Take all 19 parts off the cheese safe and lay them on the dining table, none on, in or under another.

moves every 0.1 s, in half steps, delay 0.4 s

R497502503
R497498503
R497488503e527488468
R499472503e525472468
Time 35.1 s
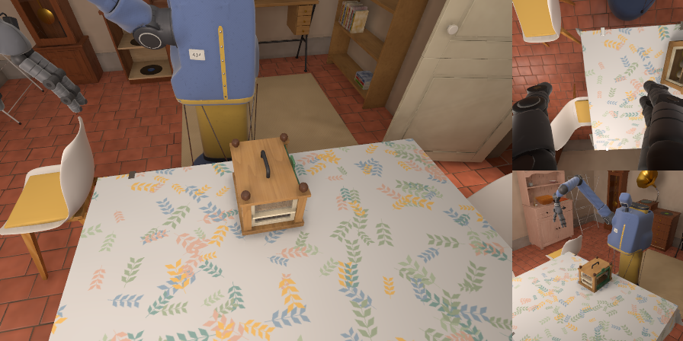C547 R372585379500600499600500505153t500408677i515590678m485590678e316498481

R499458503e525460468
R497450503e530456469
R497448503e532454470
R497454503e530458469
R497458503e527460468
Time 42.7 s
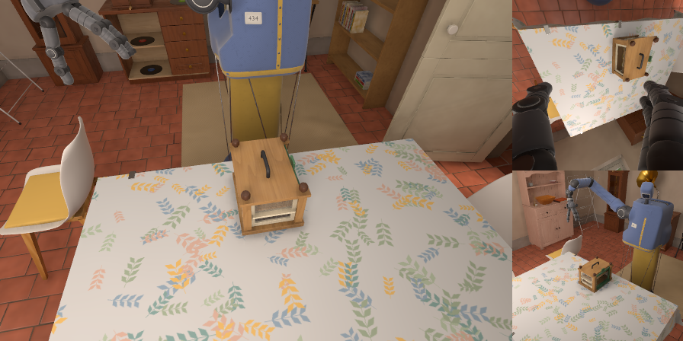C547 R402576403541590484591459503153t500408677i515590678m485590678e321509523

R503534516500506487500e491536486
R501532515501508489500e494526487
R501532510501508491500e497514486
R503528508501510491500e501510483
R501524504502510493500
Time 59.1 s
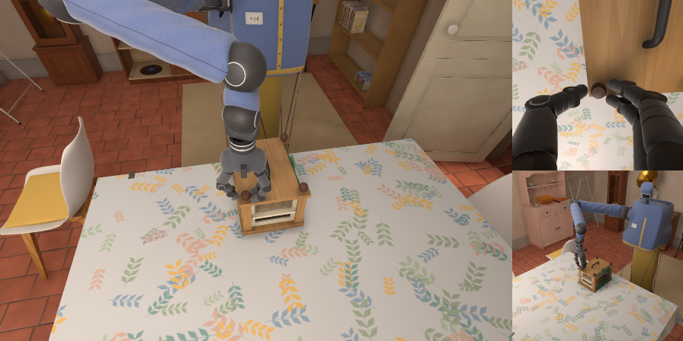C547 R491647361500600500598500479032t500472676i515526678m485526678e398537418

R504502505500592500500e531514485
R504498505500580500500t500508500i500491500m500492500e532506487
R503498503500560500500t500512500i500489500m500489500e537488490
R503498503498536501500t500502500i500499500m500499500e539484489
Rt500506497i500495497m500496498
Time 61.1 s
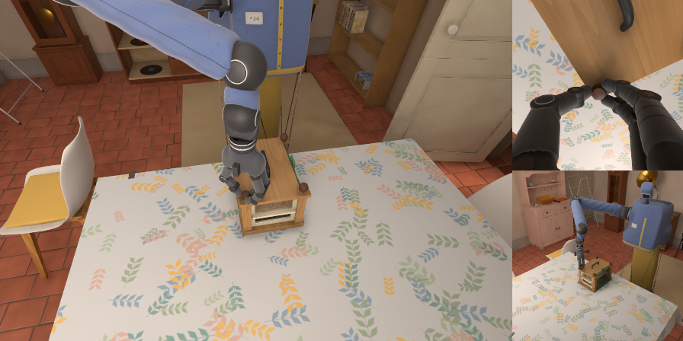C547 R491647361500600500598500481014t500480675i515516676m485517676e400526420

R504496501500396500500
R503496501500396500500e551484489
R504498501500396500500
R504496501500398500500
R505496503500396500500e556488490
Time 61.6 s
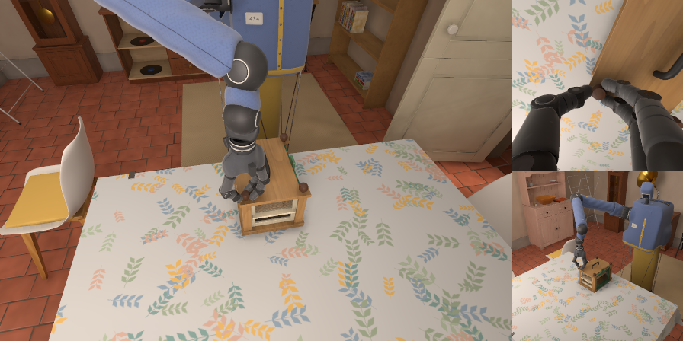C547 R491647361500600500574500567014t500480675i515516677m485517677e404518422

R503496503500396500500
R503496503500396500500e558486491
R503496503500396500500
R503496503498396501500
R503496503499394498500e561486492
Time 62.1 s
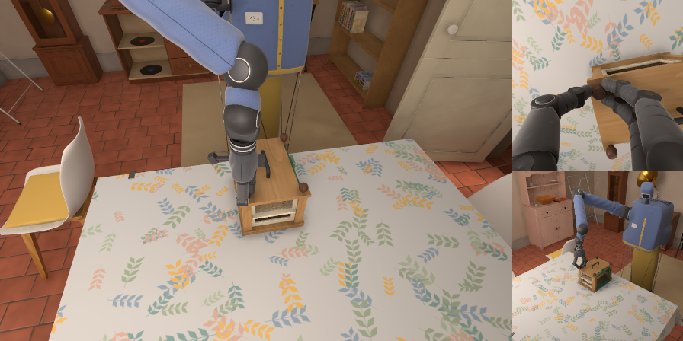C547 R491647360500600500489500599014t500480675i515516677m485517677e411509424

R501498504500394500500
R501496504500394500500
R501496504500396500500
R501496504499398498500
R499496504499400498500e541512484
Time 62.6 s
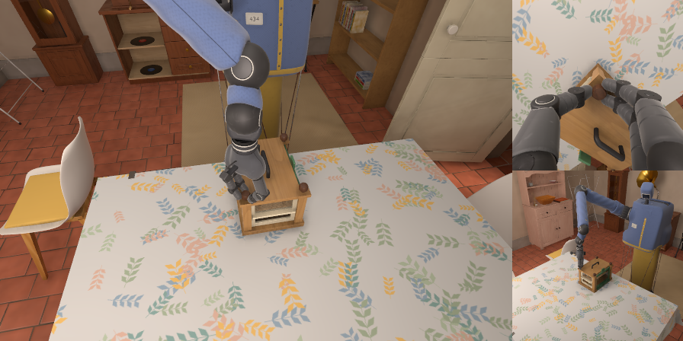C547 R492647361500600500412500547014t500480675i515516677m485517677e419499427

R499496504500402500500e529524480
R499496503500404500500t500522489i500483493m500484493e523532475
R499496503500420500500t500510496i500492497m500493497e512540473
R501496502500442500500t500499500i500501500m500501500e500552468
R501498502500468500500t500499500i500502500m500502500e504552469
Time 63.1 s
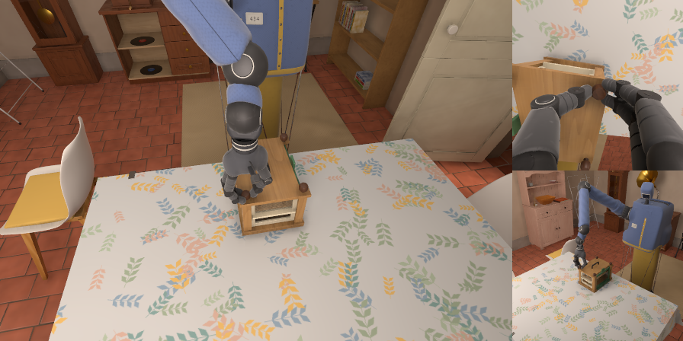C547 R492647361500600500414500449014t500480675i515516677m485517677e425493430

Rt500498500i500503500m500503500
Rt500498500i500504500m500504500
Rt500496499i500506500m500506500
Rt500495500i500506501m500505501
Rt500497501
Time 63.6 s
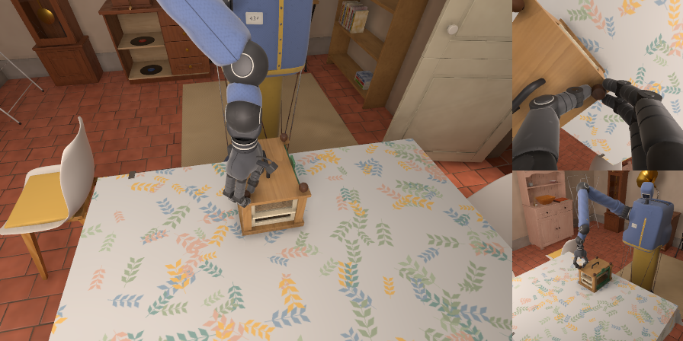C547 R492647361500600499446499416019t500477676i515518677m485519677e420496428

Rt500499501i500503501
R499500504m500501500
R499498504
hold
hold
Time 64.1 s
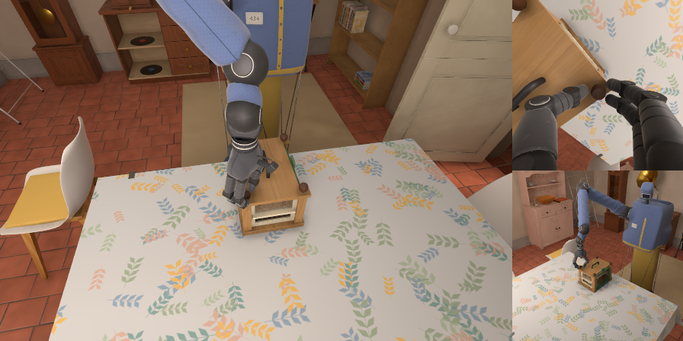C547 R492647361500600500445499416031t500472676i515525678m485525678e420496428

hold
R503502501500542500500e504558467
R503500501500586500500
R500502500500604500500
R501502502500606500500
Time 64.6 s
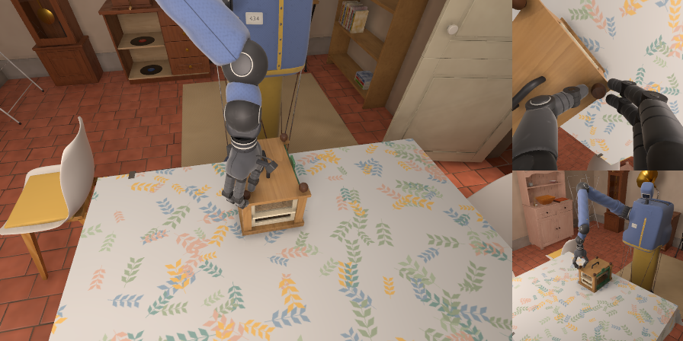C547 R492647361500600500445499416032t500472677i515526678m485526678e420496428

R501502504500606500500
R503500501499604503500
R503500501499602503500e515556470
R503502501500600500500
R501502502500602500500e512554473
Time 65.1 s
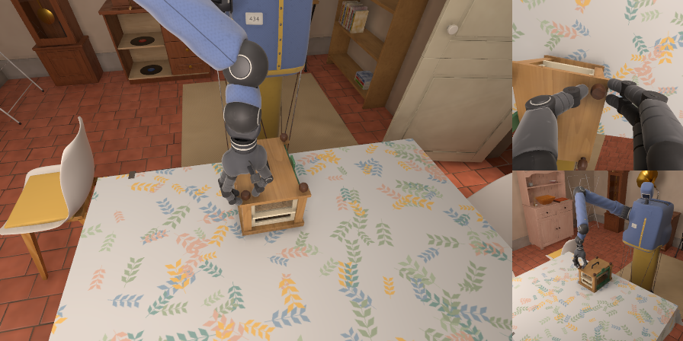C547 R492647361500600500400500499032t500472677i515526678m485526678e410508425

R499500503500602500500
R501500502498602501500
R501502502499602503500e519552475
R499502504501600502500
R501500504500602500500
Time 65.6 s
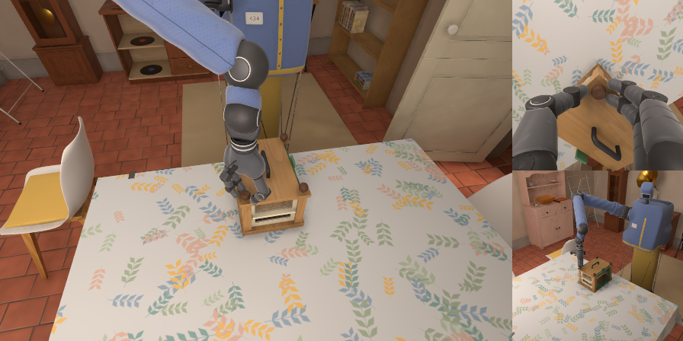C547 R492647361500600500432500574032t500472677i515526678m485526678e405517422

R499500504500602500500e518550477
R499500504500602500500
R501500504500602500500
R501502504500602500500e523542480
R501502504501602502500
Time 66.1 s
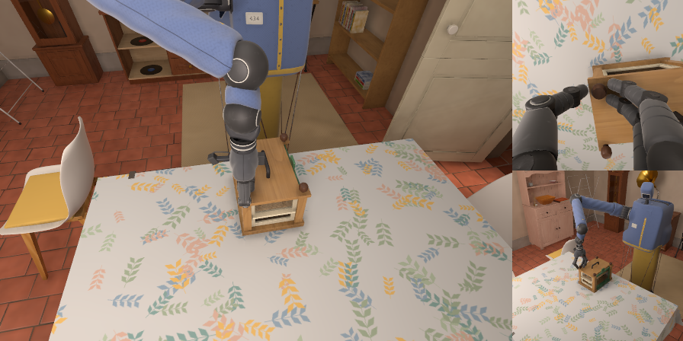C547 R491647361500600500519500598032t500472677i515526678m485526678e401525420

R502500506501600502500
R502500506500598500500
R501500504498598501500e523538482
R499502504501596502500
R504500505500598500500
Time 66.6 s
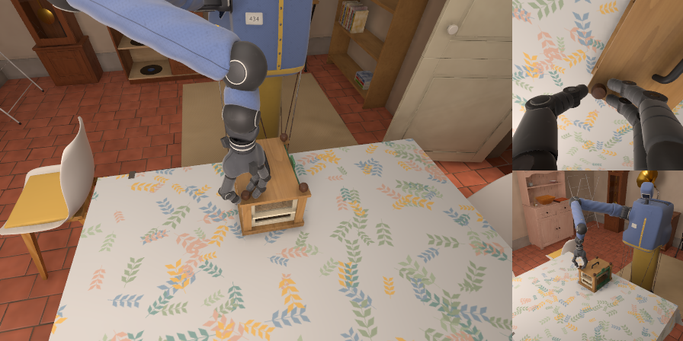C547 R491647361500600500590500543032t500472677i515526678m485526678e399532419

R502502506500598500500e523542482
R502500506498598501500
R504498505498596501500
R504502505500592500500e530524484
R505500503500590500500t500502500i500498500m500498500e533514485
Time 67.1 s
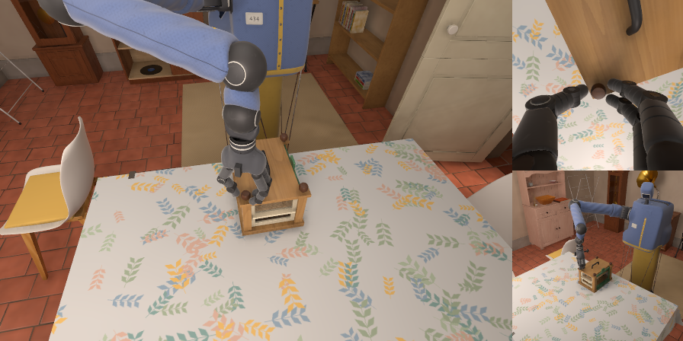C547 R491647361500600500590500457032t500472677i515526678m485526678e397539418

R503498503500574500500t500511500i500489500m500489500e536494488
R503500503500554500500t500505499i500496499m500497499e539478491
R501498504500530500500t500501500i500499500m500499500
Rt500499500i500495500m500496500
Ri500496500m500496500
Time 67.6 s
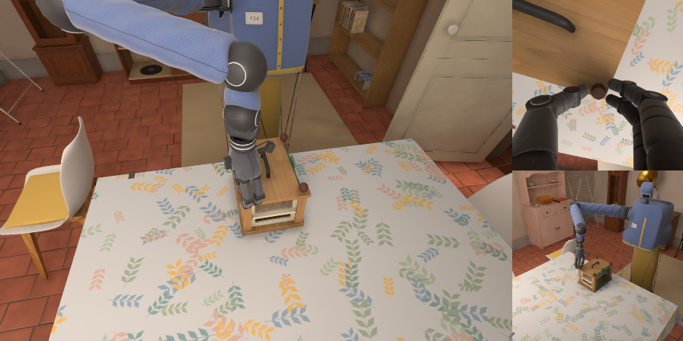C547 R491647361500600500530500405025t500476677i515523678m485523678e397539418

Ri500495500m500496500
R501502504500496500500t500506499i500496499m500497499
R501500504500468500500t500517494i500488496m500489496e535502486
R501500504500430500500t500525488i500481491m500481492
R501498502500408500500i500481491
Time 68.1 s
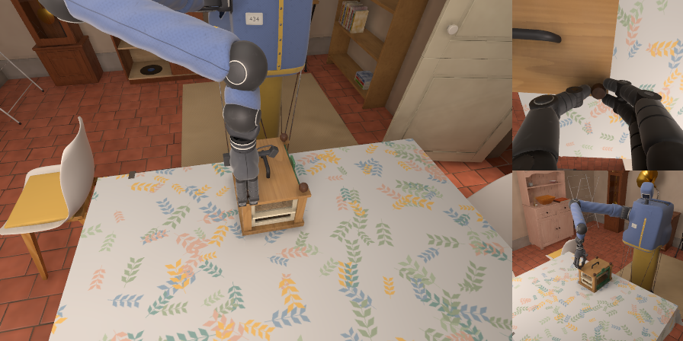C547 R491647361500600500517500401019t500477677i515518678m485518678e398536419

R501498502500400500500t500525488i500480491m500481492e539490489
R501498502500398500500t500525488
R503496501500400500500m500481492
R503496501501398502500e544490487
R503496501501398502500
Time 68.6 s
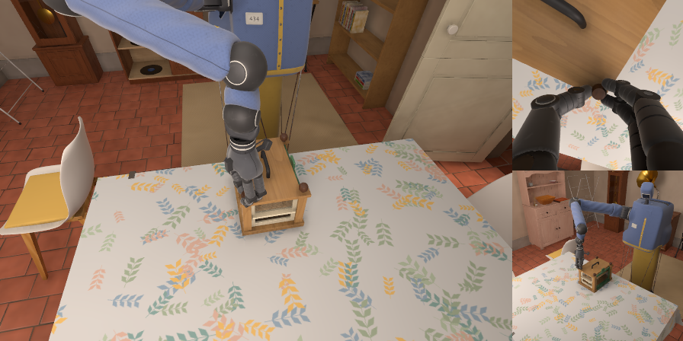C547 R491647361500600500577500436013t500481676i515516677m485516677e399531420

R503496501500398500500e547486489
R503496503500398500500
R503496503500396500500
R503496503500398500500e551488487
R503496503501398502500
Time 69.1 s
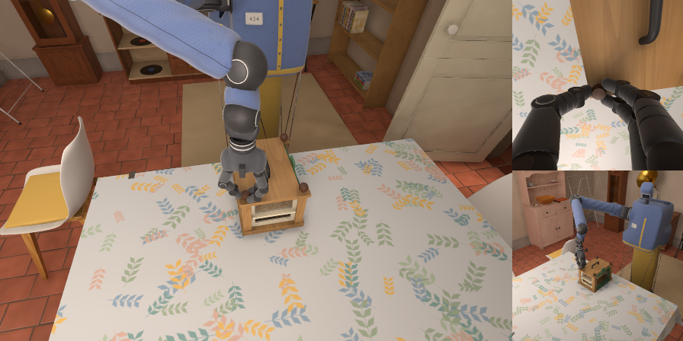C547 R491647361500600500597500524013t500480676i515516677m485516677e402524421

R503496503501398502500
R503496503500400500500e549488490
R504496505500398500500
R502496506500398500500
R504496505500396500500e554488490
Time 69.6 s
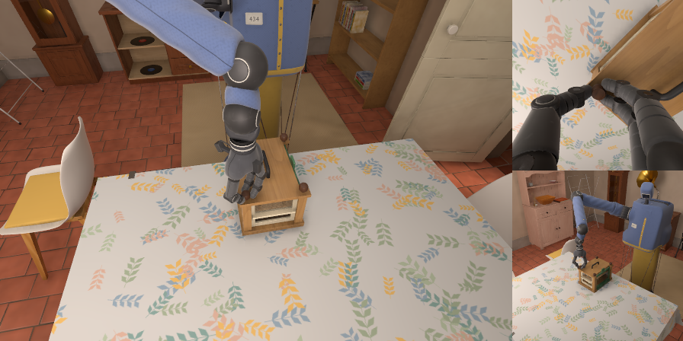C547 R491647361500600500547500588013t500480676i515516677m485516677e406515422

R502496506500394500500
R502496506500394500500
R502496506500396500500e558488491
R502496506500394500500
R502496506500394500500
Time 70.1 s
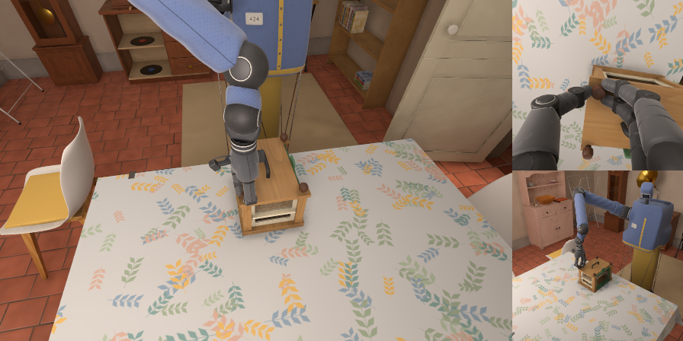C547 R492647361500600500455500589013t500480676i515516677m485516677e412506425

R501496504500394500500e561490492
R499496504500398500500
R499496504500400500500e551506487
R499496504502402499500e534522482
R499496503502402499500e525528479
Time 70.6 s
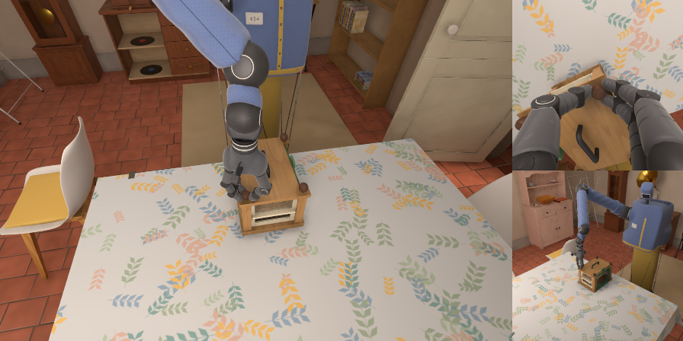C547 R492647361500600500400500505013t500480676i515516677m485516677e421496428

R499496503499406498500t500519491i500485494m500486494e521532476
R499496503499426498500t500507497i500495498m500495498e509542472
R499496503500450500500t500499500i500501500m500501500e499554466
R501496502500474500500t500498500i500502500m500502500
R501498502t500498500i500503500m500503500
